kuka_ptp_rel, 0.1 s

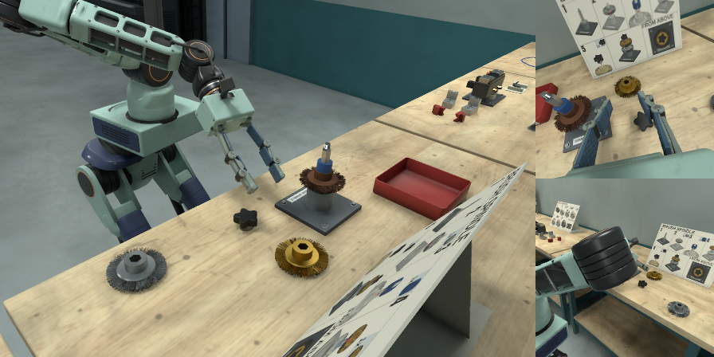R joints 94 60 94 137 -124 52 -94, 535 -178 114, 77 -21 -60, -26 -96 0, 58. Torso joints 286. Base. Camera 884 -724 497, -45 73 -51, 83 55 6

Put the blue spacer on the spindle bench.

PTP_REL {A1 -1.16, A2 -1.40, A3 1.69, A4 0.10, A5 2.32, A6 -0.50, A7 -0.30}
